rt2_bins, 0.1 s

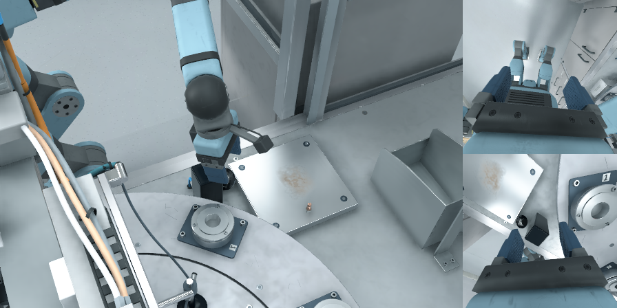R 407 -704 1023, 13 -13 -98, -70 -72 0, 64. L 432 -18 1259, 0 0 -100, 0 -100 0, 94. Camera 125 -1321 1928, 27 55 -79, 91 -42 1

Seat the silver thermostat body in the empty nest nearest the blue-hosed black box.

0 133 134 124 132 134 140 80 128 128 128 128 128 128 0
